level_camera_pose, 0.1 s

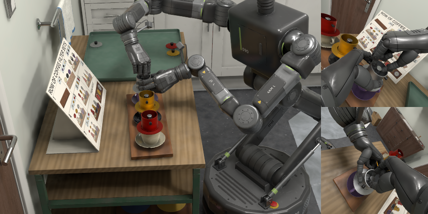R -91 957 1655, 0 100 1, 54 1 -84, 5, tips 14 31 124, 16 59 125, 6 44 73, -10 40 65, -21 39 58. L -90 979 1654, -80 41 45, 49 0 87, 50, tips 16 -13 124, 24 -78 126, 6 -78 125, -10 -43 56, -22 -42 51. Base. Camera 1099, -1 56 83, 100 2 0
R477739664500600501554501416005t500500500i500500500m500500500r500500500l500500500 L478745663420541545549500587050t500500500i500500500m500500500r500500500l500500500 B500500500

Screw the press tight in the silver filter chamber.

R477739664500600500511500401000t502515496i502486495m500500497r500500497l501501497 L478745663420541545549500587036t501469493i497515498m499514497
